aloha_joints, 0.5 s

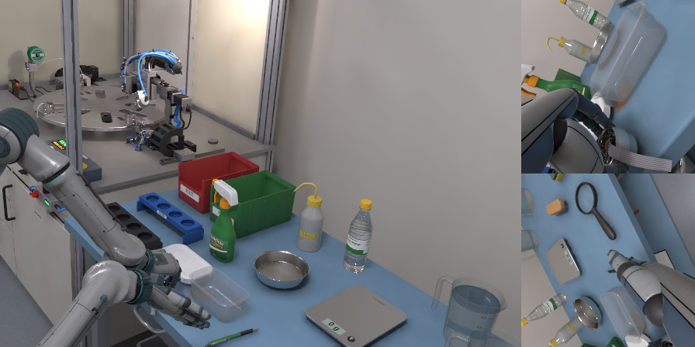R joints 86 37 101 107 36 57 5, 625 68 1055, 61 78 10, 34 -14 -93, 26, tips 55 104 74, 27 140 93, 4 150 97, -18 141 93, -40 121 80. L joints 150 -10 6 112 94 48 -94, 540 257 896, -10 39 -92, -83 -54 -14, 40, tips 16 -16 122, 21 -71 123, 4 -71 123, -13 -64 120, -27 -66 108. Torso joints 730. Camera 622 -925 1757, 10 91 -41, 99 -6 10
[2.622, -0.173, 0.110, 1.961, 1.639, 0.839, -1.645, 0.43, 0.016, -0.016, 0.122, 0.021, -0.071, 0.123, 0.004, -0.071, 0.123, -0.013, -0.064, 0.120, -0.027, -0.066, 0.108, 1.504, 0.646, 1.768, 1.870, 0.635, 0.997, 0.080, 0.28, 0.055, 0.104, 0.074, 0.027, 0.140, 0.093, 0.004, 0.150, 0.097, -0.018, 0.141, 0.093, -0.040, 0.121, 0.080, 0.730]

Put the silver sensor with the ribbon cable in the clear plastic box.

[2.801, -0.062, 0.099, 2.064, 1.486, 0.629, -1.751, 0.26, 0.018, -0.047, 0.112, 0.020, -0.053, 0.119, 0.004, -0.059, 0.119, -0.013, -0.064, 0.120, -0.027, -0.066, 0.108, 1.505, 0.646, 1.769, 1.871, 0.634, 0.999, 0.081, 0.28, 0.055, 0.104, 0.074, 0.027, 0.140, 0.093, 0.004, 0.150, 0.097, -0.017, 0.142, 0.092, -0.040, 0.121, 0.080, 0.730]
